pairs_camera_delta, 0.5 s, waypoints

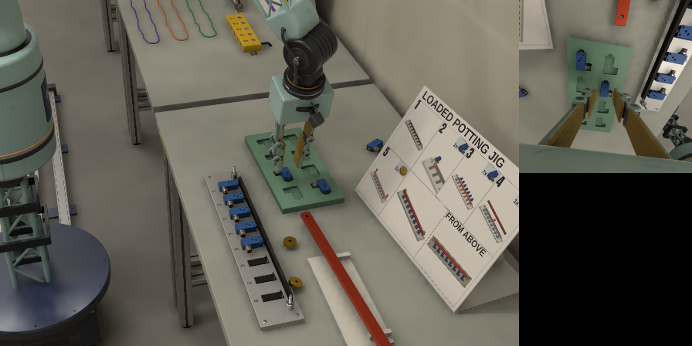R 70 -35 1755, -10 64 76, -95 17 -27, 39. Base. Camera 1957, 2 -80 -60

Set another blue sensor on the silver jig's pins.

position x=+0 y=+27 z=+24 rotation rx=+0.8 ry=+0.9 rz=+0.6 | base forward=+0 left=+0 turn_left=+0.0
